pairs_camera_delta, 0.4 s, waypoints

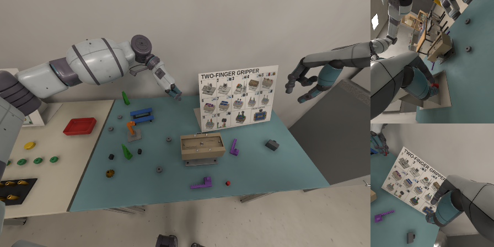R 381 -104 421, 0 63 77, -26 -75 61, 16, tips 21 33 154, 23 84 155, 9 54 93. L -38 -139 629, 49 39 78, -48 -63 61, 1, tips 21 -42 153, 24 -72 154, 9 -55 79. Base. Head 11 51. Camera 560, 0 -63 -77

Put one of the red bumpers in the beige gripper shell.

R: position x=+0 y=+0 z=+0 grip=-1 thumb thumb_x=+0 thumb_y=+0 thumb_z=+0 index index_x=+0 index_y=-1 index_z=-1 middle middle_x=+0 middle_y=+0 middle_z=-1 | L: position x=+12 y=+39 z=-34 rotation rx=-0.8 ry=+6.3 rz=+7.9 grip=-1 thumb thumb_x=+1 thumb_y=-8 thumb_z=-2 index index_x=+2 index_y=+7 index_z=-2 middle middle_x=+0 middle_y=+0 middle_z=+0 | base forward=+0 left=+0 turn_left=+0.0
